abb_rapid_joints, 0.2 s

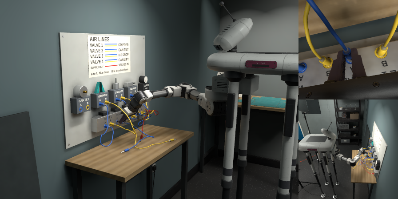R joints 42 95 -89 115 55 -78 78, 814 118 998, 65 -1 -76, 0 100 -1, 13. Torso joints 661. Base. Camera -270 1587 1491, 50 -84 -19, -86 -51 0
MoveAbsJ [42.0,95.0,-89.2,115.0,55.3,-78.3,77.6], vmax, fine, tool0;
g_MoveTo 13.2;
Set_torso [660.5];
Set_base [0.0,0.0,0.0];

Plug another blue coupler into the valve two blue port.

MoveAbsJ [42.1,95.0,-89.1,114.8,55.0,-78.0,77.4], vmax, fine, tool0;
g_MoveTo 0.4;
Set_base [-0.1,0.0,0.0];
